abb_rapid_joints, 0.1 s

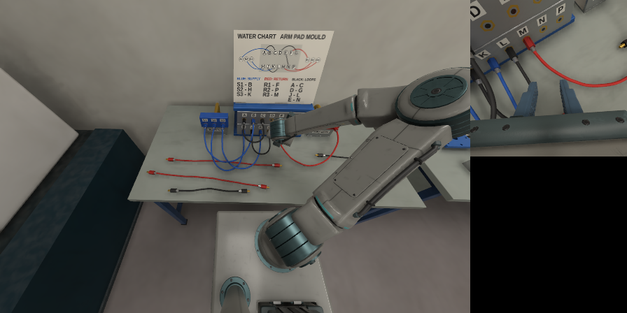R joints 59 42 69 137 72 -52 -63, 510 -77 945, 50 -28 -82, -49 -87 0, 33. Torso joints 538. Base. Head 0 55. Camera -4 149 1538, 57 0 -82, 0 -100 0
MoveAbsJ [59.4,41.6,68.6,136.7,71.8,-51.8,-62.8], vmax, fine, tool0;
g_MoveTo 32.8;
Set_torso [537.8];
Set_base [0.0,0.0,0.0];
Set_head [-0.1,55.1];

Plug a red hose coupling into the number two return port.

MoveAbsJ [56.2,40.6,69.4,139.3,76.0,-58.2,-52.7], vmax, fine, tool0;
Set_torso [539.4];
Set_base [-0.1,0.0,0.0];
Set_head [-0.1,55.0];
